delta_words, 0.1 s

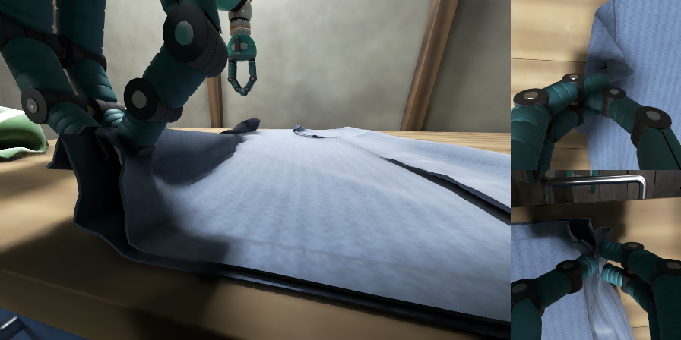R -70 7 95, -8 99 -7, -97 -6 22, 1, tips 0 -7 142, 12 10 145, -12 11 145. L -37 -70 602, 4 99 12, 98 -1 -22, 0, tips 0 -6 138, 12 2 142, -12 2 141. Base. Head 25 18. Camera 879, 0 31 95, 100 0 0

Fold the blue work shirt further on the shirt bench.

R right 0 close 1t500522487i500481490m500480490 L left 3 down 11 away 6 tipleft 1 open 11t500523508i500482505m500483505 B500500500 E500500
